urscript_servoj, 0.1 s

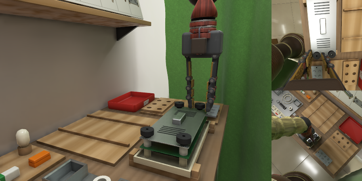R joints 27 10 38 103 0 30 -77, 451 -213 907, -1 0 -100, 77 -64 -1, 33. Torso joints 255. Camera 705 248 1056, -16 -96 -22, -98 18 -3
servoj([0.4695, 0.1666, 0.6707, 1.7896, -0.0039, 0.5199, -1.3428])
rq_move(191)
set_torso([0.255])

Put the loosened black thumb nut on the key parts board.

servoj([0.4692, 0.1594, 0.6750, 1.7940, -0.0026, 0.5123, -0.7939])
